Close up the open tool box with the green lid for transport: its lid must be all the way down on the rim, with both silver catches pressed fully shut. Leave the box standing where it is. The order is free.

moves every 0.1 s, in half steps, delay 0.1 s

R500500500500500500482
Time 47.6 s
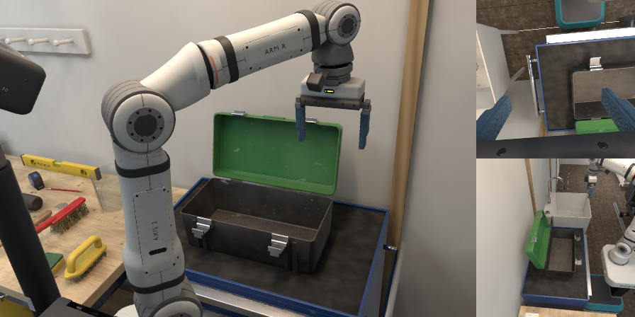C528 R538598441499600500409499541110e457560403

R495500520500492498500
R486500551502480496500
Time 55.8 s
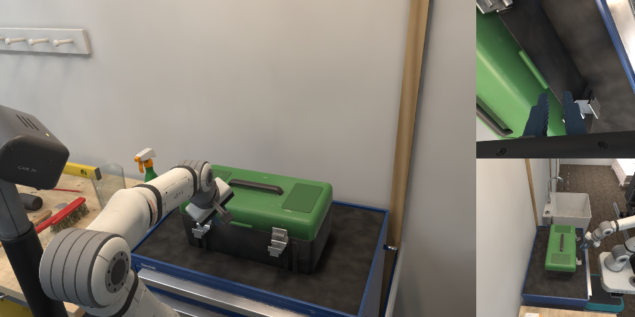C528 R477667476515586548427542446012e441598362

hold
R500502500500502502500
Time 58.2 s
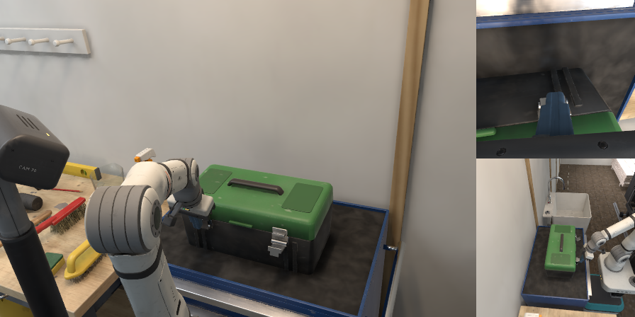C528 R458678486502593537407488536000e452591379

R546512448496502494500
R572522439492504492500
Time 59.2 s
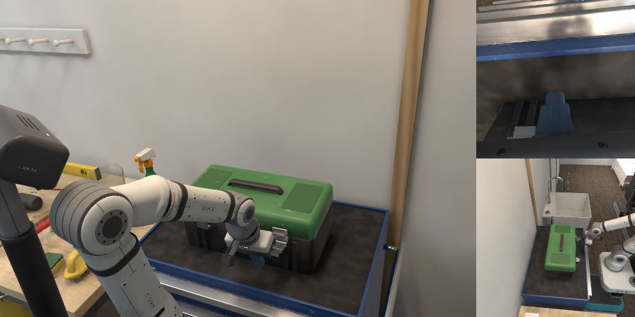C528 R501693460520594527410507543000e438592382

R538496497
R516484505
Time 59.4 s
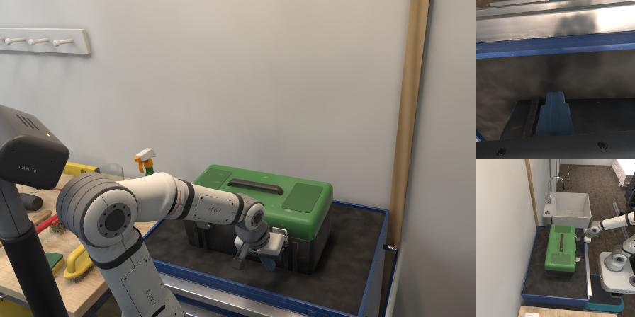C528 R507693459522594526410510543000e440591387

R504472504
R500464500
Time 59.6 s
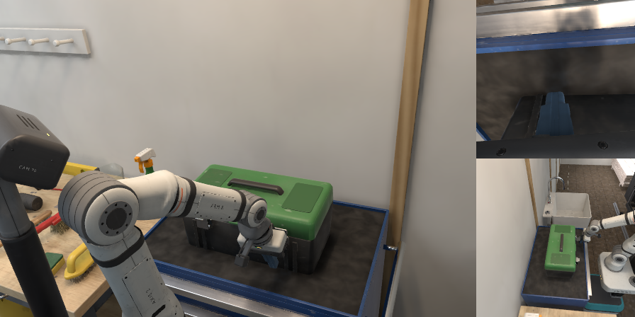C528 R507691460523594525410510543000e439591386

R502458502
R504456506
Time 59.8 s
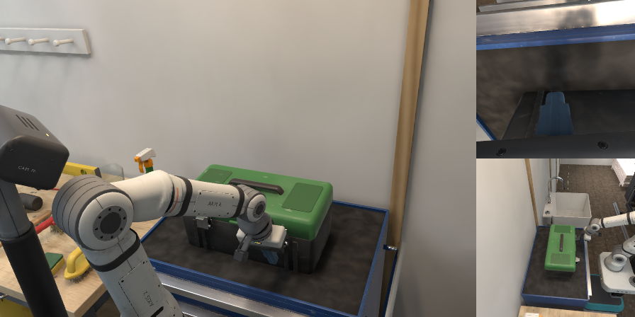C528 R507687459523594525410510543000e438591385

R506460510
R507466514
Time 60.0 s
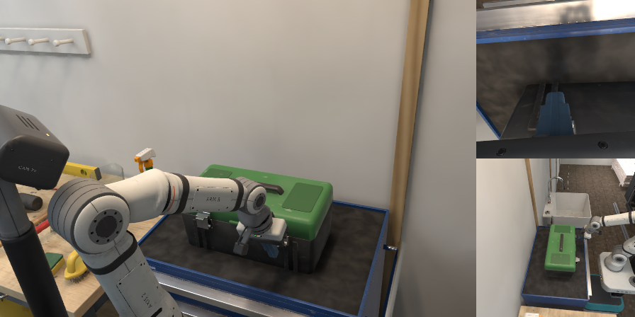C528 R508683460523594525410510543000e437592384

R507474518
R507482518500500502500
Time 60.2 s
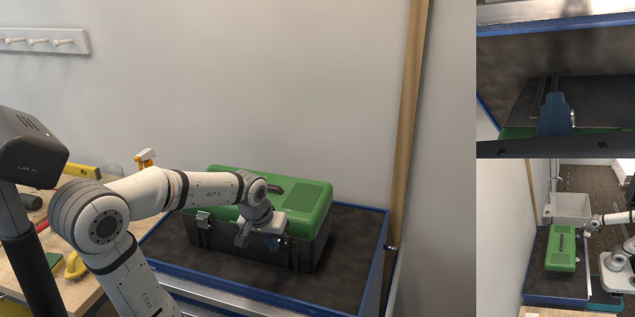C528 R508679462523594525410510543000e437592384

R506492510
R504498504
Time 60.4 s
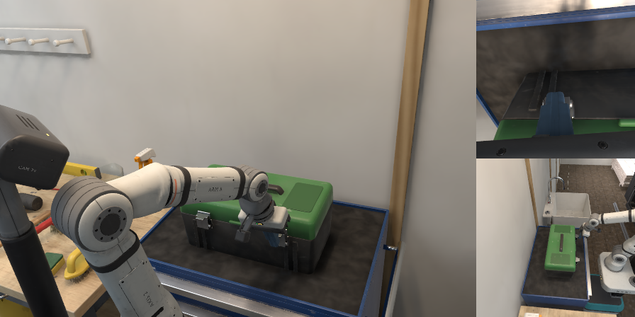C528 R509678463522594525410509543000e438591385

hold
hold
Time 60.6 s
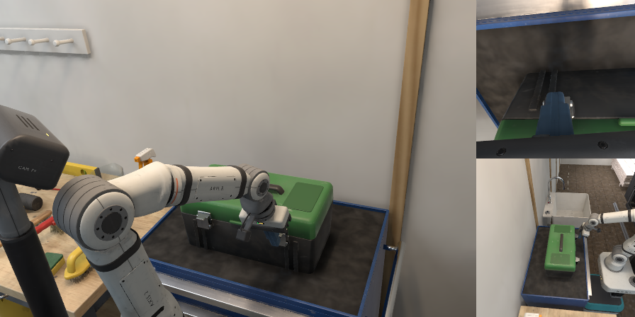C528 R509678464522594525410509543000e438591385

R492484488500500500540
R481466479498500502540
R469440475492500506540
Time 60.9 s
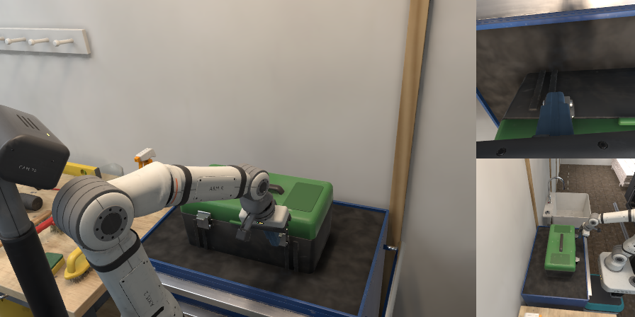C528 R508675462522594525410509543003e435592382

R465418483488498512540
R460400491487498515540
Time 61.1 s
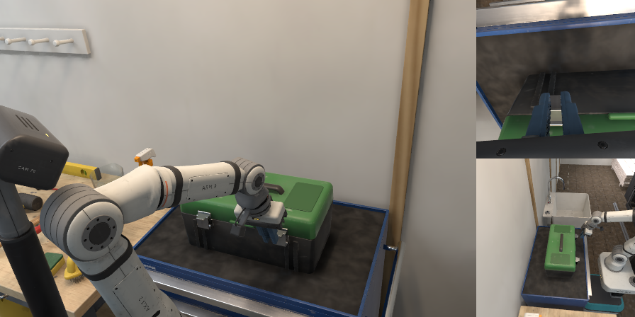C528 R506670460520595523410509543017e434593380

R452392498485498517540
R452398502487498515540
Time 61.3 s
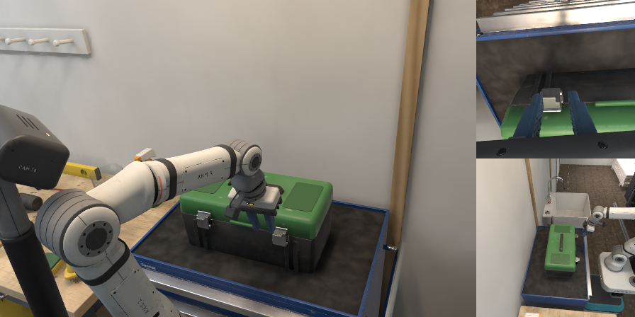C528 R500657459514598517409505542039e434593378

R462418507488498512540
R478452505492500508540
